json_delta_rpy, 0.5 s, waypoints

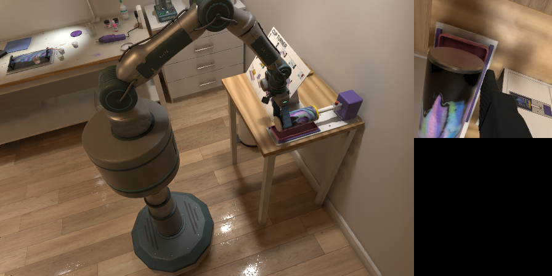R 652 -48 942, 7 -1 -100, 5 100 -1, 88. Base. Camera 124 -820 1843, 15 64 -75, 94 -34 -10

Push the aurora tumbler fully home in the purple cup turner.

{"arm": {"position": {"x": 0.5, "y": 0.1, "z": -19.4}, "rotation": {"roll": 0.0, "pitch": 0.3, "yaw": -0.1}}}
